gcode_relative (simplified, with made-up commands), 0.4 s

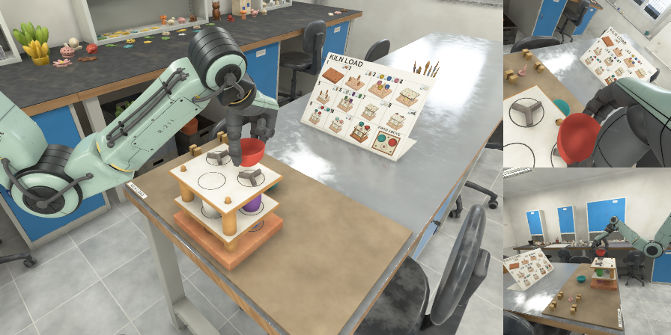R 580 -160 270, 0 1 -100, 94 35 1, 70, tips 19 9 149, 31 100 150, 8 96 150, -14 51 67. Base. Camera 214 -606 645, 52 61 -60, 77 -64 0

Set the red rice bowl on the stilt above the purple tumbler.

G91 G1 X-0.1 Y-10.1 Z-15.6 A0.0 B0.0 C0.0 S55.4
